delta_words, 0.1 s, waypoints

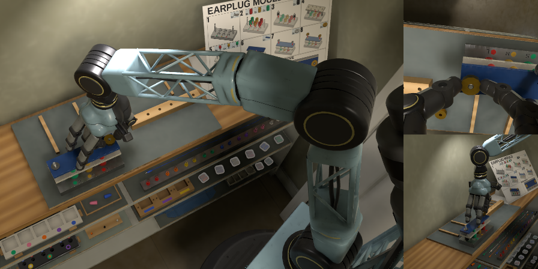R -117 998 550, 0 100 0, -82 0 -57, 23, tips 0 -24 176, 30 98 175, 0 22 178, -30 95 177. Camera 1108, 11 86 50, 99 -12 0

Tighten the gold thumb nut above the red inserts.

R near 1 cw 40 close 15t500508497i500498501m500487496r500500500
